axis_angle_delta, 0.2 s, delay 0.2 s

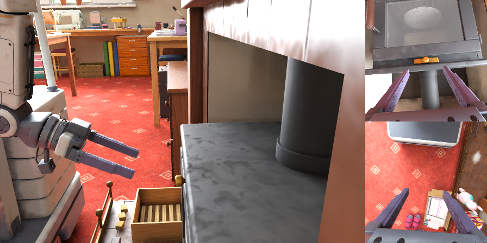R 555 42 692, 0 0 -100, 0 100 0, 80. L 399 627 623, 0 90 -43, -100 0 0, 80. Camera 948 713 896, -94 4 -33, 4 100 -2

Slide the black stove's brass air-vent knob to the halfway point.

right position: 0.0 0.0 0.0
left position: 0.1 -1.4 0.6; rotation: 0.73 0.40 0.56 0.2
